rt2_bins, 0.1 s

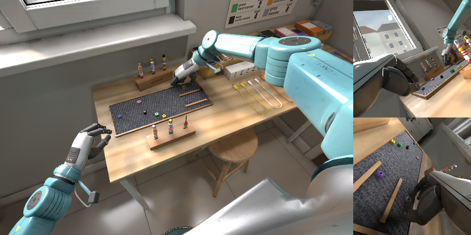R 635 -331 11, 14 -4 -99, 31 95 0, 10, tips 17 29 106, 18 65 108, 6 43 74. L 519 22 55, 50 -64 -59, -54 30 -79, 2, tips 15 -38 124, 21 -55 125, 4 -56 125. Base. Camera 166 -36 524, 52 -29 -80, -49 -87 0

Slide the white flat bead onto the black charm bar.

0 128 128 127 128 128 128 228 128 128 128 128 128 128 128 128 128 128 128 128 128 128 128 249 128 128 128 128 128 128 128 128 128 128 128 128
